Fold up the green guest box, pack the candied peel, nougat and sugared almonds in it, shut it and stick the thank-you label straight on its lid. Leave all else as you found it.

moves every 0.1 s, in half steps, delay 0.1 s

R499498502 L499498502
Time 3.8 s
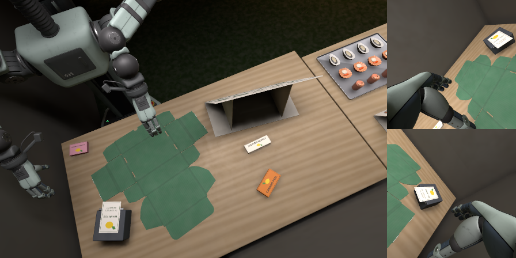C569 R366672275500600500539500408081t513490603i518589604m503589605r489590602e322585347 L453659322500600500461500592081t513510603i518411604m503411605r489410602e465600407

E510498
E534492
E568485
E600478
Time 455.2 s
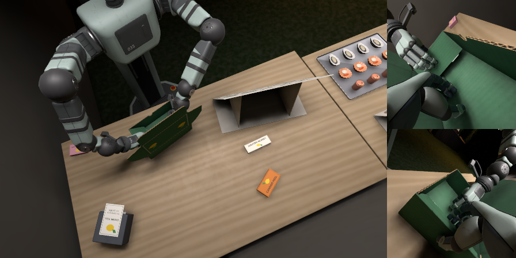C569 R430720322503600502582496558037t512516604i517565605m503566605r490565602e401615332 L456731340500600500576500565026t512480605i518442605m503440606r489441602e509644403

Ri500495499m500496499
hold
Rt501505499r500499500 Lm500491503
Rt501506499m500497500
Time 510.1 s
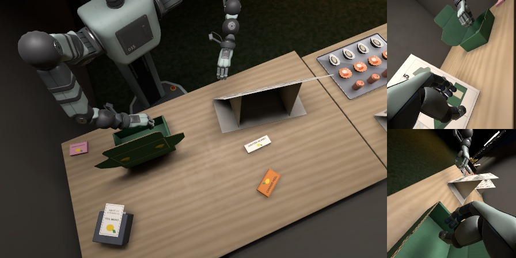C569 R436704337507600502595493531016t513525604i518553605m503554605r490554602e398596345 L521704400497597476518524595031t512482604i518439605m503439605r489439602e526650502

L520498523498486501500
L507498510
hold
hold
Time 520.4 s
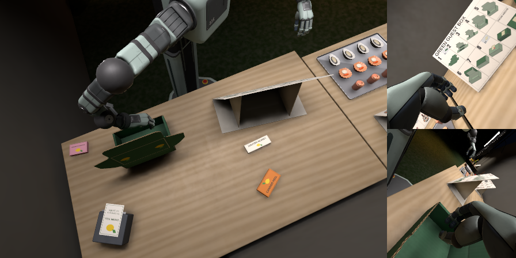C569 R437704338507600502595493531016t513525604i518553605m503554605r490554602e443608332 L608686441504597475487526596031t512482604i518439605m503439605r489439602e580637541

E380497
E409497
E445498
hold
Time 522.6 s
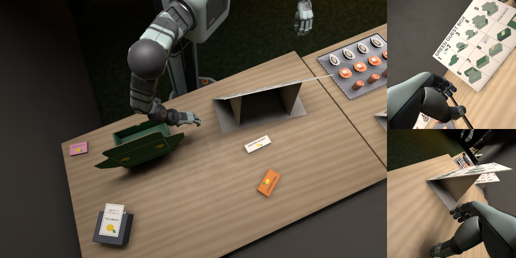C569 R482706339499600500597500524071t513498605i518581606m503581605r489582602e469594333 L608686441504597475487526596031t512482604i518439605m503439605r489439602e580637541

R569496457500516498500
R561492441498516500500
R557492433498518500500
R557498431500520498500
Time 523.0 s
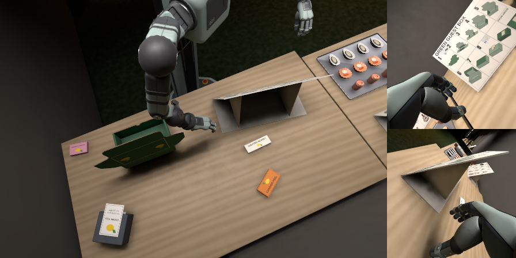C569 R498706333500600501599500513072t513497605i518582606m503582605r489582602e475592334 L608686441504597475487526596031t512482604i518439605m503439605r489439602e580637541

R555504431500522498500
R555508435500524500500
R555512441498528500500
R555516441498530500500
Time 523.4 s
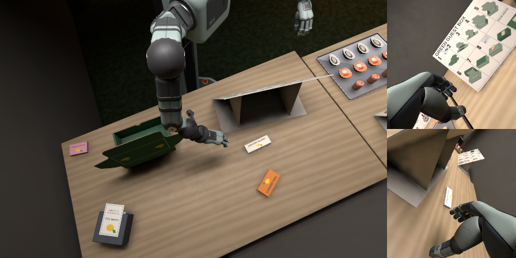C569 R512706317500600501600500495072t513497605i518582606m503582605r489582602e480595333 L608686441504597475487526596031t512482604i518439605m503439605r489439602e580637541

R555518439498530500500
R557518439500530498500
R561518441500528498500
R565518447500522500500
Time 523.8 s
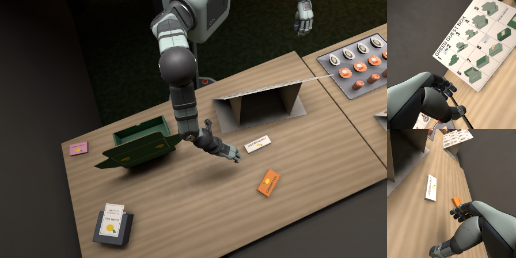C569 R522710305499600500597501476072t513497605i518582606m503582605r489582602e486600331 L608686441504597475487526596031t512482604i518439605m503439605r489439602e580637541

R571516453498518500500
R575514457498516500500
R577512457500516498500
R577512455500516498500
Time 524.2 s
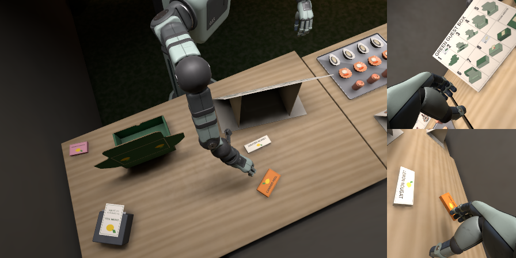C569 R539714293500600501591501459072t513497605i518582606m503582605r489582602e495607331 L608686441504597475487526596031t512482604i518439605m503439605r489439602e580638541

R577514455500516500500
R577514455500514500500
R573512457500514498500
R561510465500514498500
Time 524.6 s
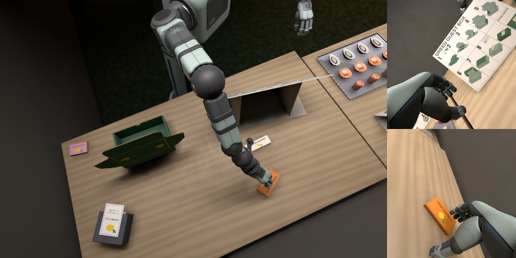C569 R556717283500600502586501449072t513497605i518582606m503582605r489582602e504618332 L608686441504597475487526596031t512482604i518439605m503439605r489439602e580638541

R546508475500510498500
R522504486
R504500496498502500500
R498498500
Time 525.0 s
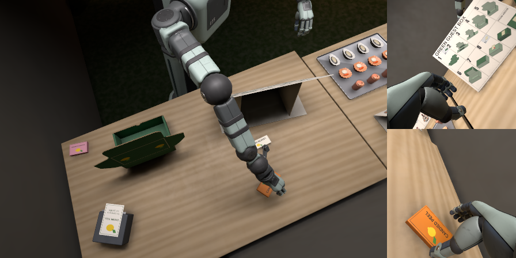C569 R567719277501600502582501443072t513497605i518582606m503582605r489582602e509628333 L608686441504597475487526596031t512482604i518439605m503439605r489439602e580638541

hold
R498500500
R498506500
R498514500
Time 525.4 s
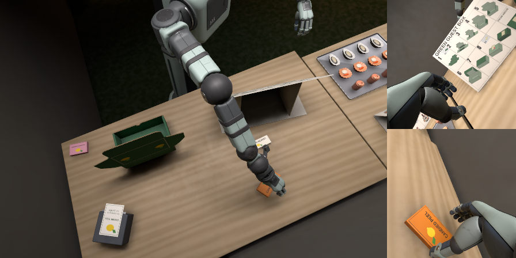C569 R567719277501600501582500443072t513497605i518582606m503582605r489582602e509629333 L608686441504597475487526596031t512482604i518439605m503439605r489439602e580638541

R498524502
R500530502
R500532502
R498532502
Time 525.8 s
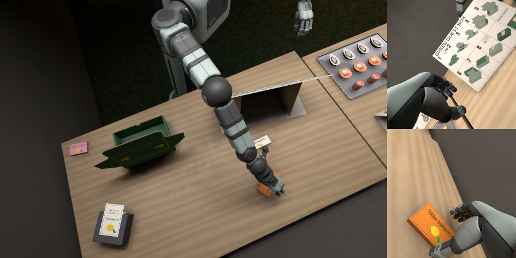C569 R567724277501600502582500443072t513497605i518582606m503582605r489582602e509634333 L608686441504597475487526596031t512482604i518439605m503439605r489439602e580638541

R498526502
R498518502
R498510502
hold
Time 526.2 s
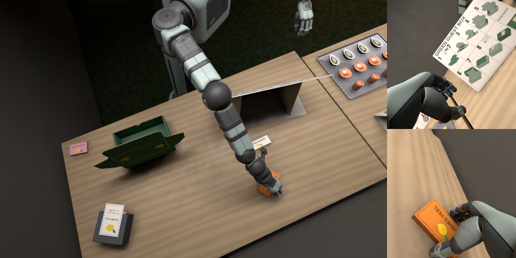C569 R567730277501600502582500443072t513497605i518582606m503582605r489582602e510640334 L608686441504597475487526596031t512482604i518439605m503439605r489439602e580638541

hold
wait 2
R498498500
hold
R496498500
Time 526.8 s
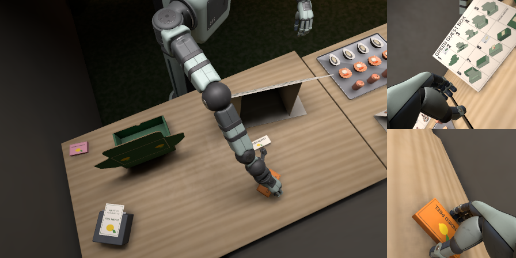C569 R567731277501600501582500443072t513497605i518582606m503582605r489582602e510641334 L608686441504597475487526596031t512482604i518439605m503439605r489439602e580638541

hold
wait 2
Rt500503500i500497500m500497500r500495500
Rt500505500i500496500m500495500r500494500
Ri500496500r500494500
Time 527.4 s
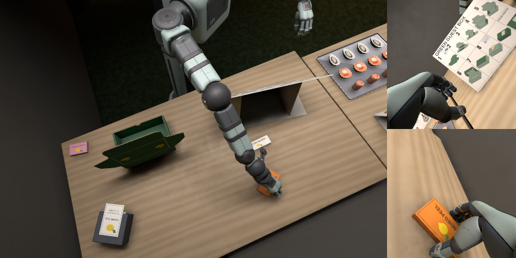C569 R567731277501600501582500443069t513499605i518580606m503580605r489580602e509641334 L608686441504597475487526596031t512482604i518439605m503439605r489439602e580638541

Rt500504500i500496500m500495500r500494500
Rt500504500i500496500m500495500r500494500
Rt500504500i500496500m500495500r500494500
Rt500504500i500496500m500495500r500494500
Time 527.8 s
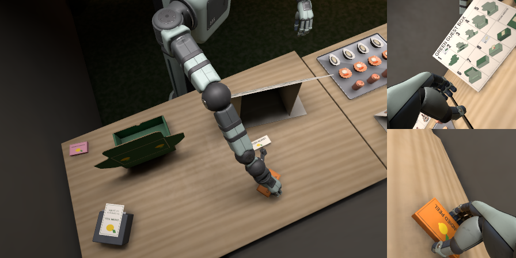C569 R567731277501600501582500443058t513504605i518575606m503574605r490572602e509641334 L608686441504597475487526596031t512482604i518439605m503439605r489439602e580638541

Rt500504500i500496500m500495500r500495500
Rt500499500i500496500m500495500r500500501
Ri500496500m500498500
Ri500496500m500501500r500501500
Ri500496500m500501500
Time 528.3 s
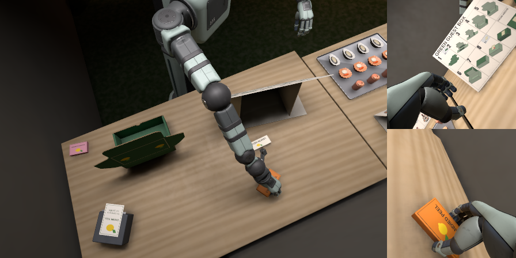C569 R567731277501600501582500443054t513504605i518570606m503569605r489570602e509641334 L608686441504597475487526596031t512482604i518439605m503439605r489439602e580638541

Rt500505500i500499500m500498500
Rt500514499i500495499m500495499r500498500
Rt501523498i499490499m500493499r500497500
Rt501523498i499488499m500493499
Rt501523497i500486498m501491498r500497500
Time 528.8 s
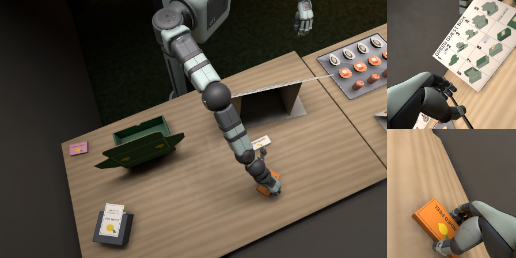C569 R567731277501600501582500443050t513506604i518569605m503569605r489569602e509641334 L608686441504597475487526596031t512482604i518439605m503439605r489439602e580638541

hold
Ri500486498
Rr500497500
hold
R498494502
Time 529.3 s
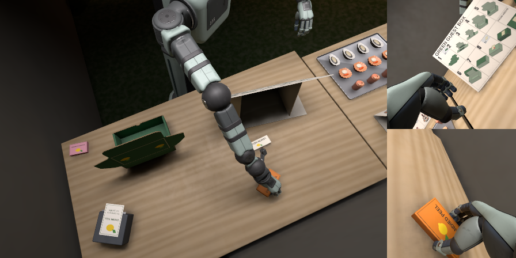C569 R567731277501600501582500443050t513506605i518568605m504568605r489569602e509641334 L608686441504597475487526596031t512482604i518439605m503439605r489439602e580638541

R498490502
R498484502
R498478502
R498470502
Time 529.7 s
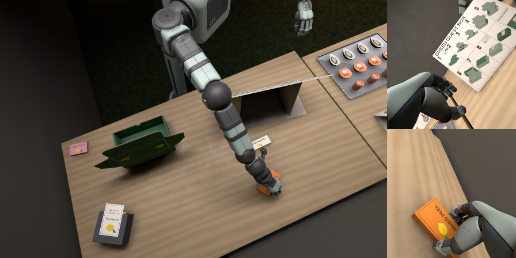C569 R567729277501600501582500443050t513506605i518568605m504568605r489568602e510639334 L608686441504597475487526596031t512482604i518439605m503439605r489439602e580638541

R498466504
R498472502
R498486502
hold
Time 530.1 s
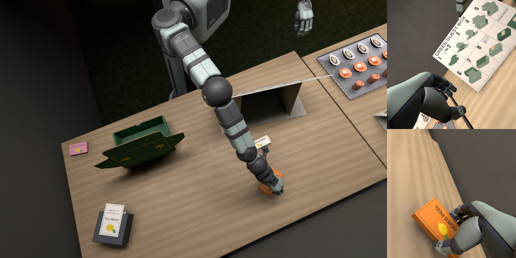C569 R567723277501600501582500443050t513506605i518568605m504568605r489568602e510633333 L608686441504597475487526596031t512482604i518439605m503439605r489439602e580638541

hold
R480494510500496500500
R462488521500492500500
R441480531500490500500
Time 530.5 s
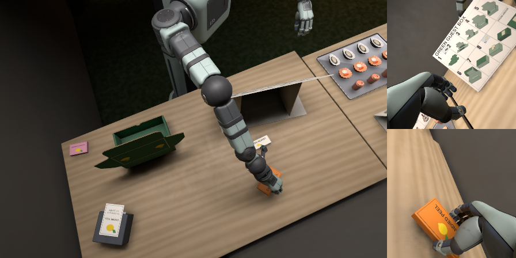C569 R565723278500600501583500444050t513506605i518568605m504568605r489568602e509631333 L608686441504597475487526596031t512482604i518439605m503439605r489439602e580638541

R429478539500486500500
R423476541500484500500
R423476543500484500500
R423476545500486500500
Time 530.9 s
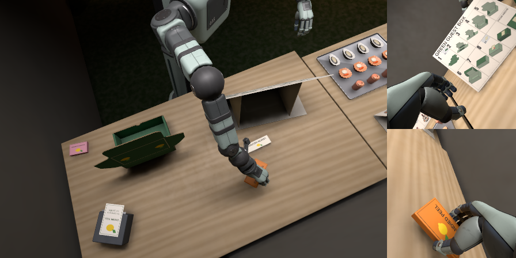C569 R552719285500600501588500452050t513506605i518568605m504568605r489568602e502617331 L608686441504597475487526596031t512482604i518439605m503439605r489439602e579638541

R421476547500486500500e454452497
R421476545500484502500
R421478543500484502500
R427478547500482500500
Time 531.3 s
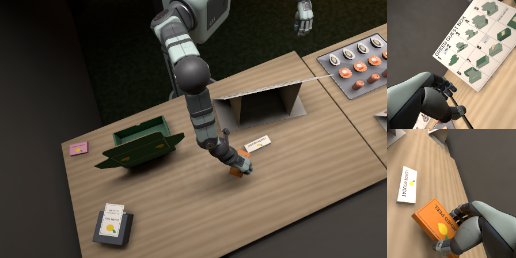C569 R534713296500600500593500463050t513506605i518568605m504568605r489568602e493606331 L608686441504597475487526596031t512482604i518439605m503439605r489439602e580638541

R435480555500478500500
R441482561500474500500
R443482565502470500500
R445482567502470500500
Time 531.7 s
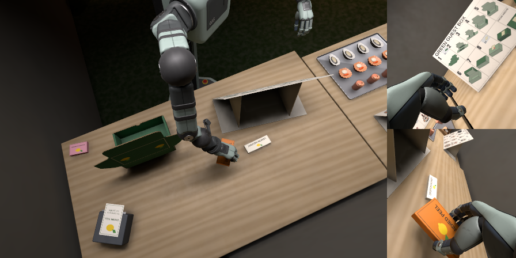C569 R520709308500600500598500479050t513506605i518568605m504568605r489568602e485599332 L608686441504597475487526596031t512482604i518439605m503439605r489439602e580638541

R445480565500470500500
R441484565500472500500
R441488565502476502500
R441494567502480502500
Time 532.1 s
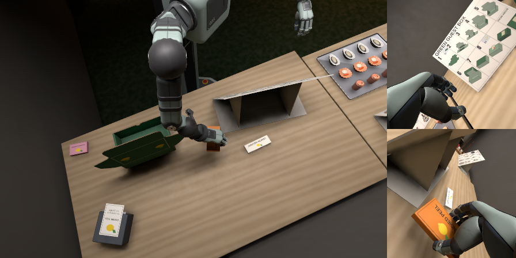C569 R508706321500600500600500500050t513506605i518568605m504568605r489568602e480594333 L608686441504597475487526596031t512482604i518439605m503439605r489439602e580638541

R443498569500480500500
R439502569500482500500
R435502563500482500500
R427500543500484500500
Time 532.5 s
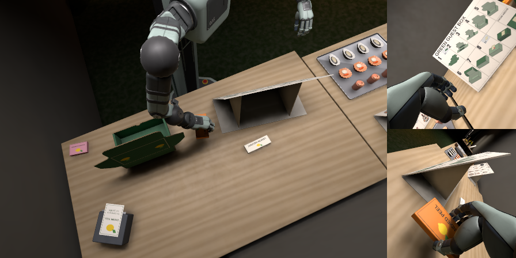C569 R496706336500600500599500514050t513506605i518568605m504568605r489568602e476593334 L608686441504597475487526596031t512482604i518439605m503439605r489439602e580638541

R422498521502486500500
R416496502502486500500
R410498490500486500500t500523497m499492499r501497499
R408498484500488500500
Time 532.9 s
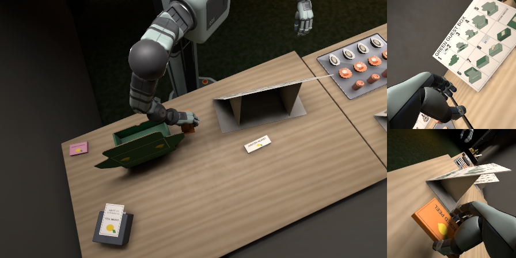C569 R479705339500600500597500525050t513506605i518568605m504568605r489568602e469594333 L608686441504597475487526596031t512482604i518439605m503439605r489439602e580638541

R410500480500488500500
R412502474500490500500
R415506470500492500500
R417508464502494500500
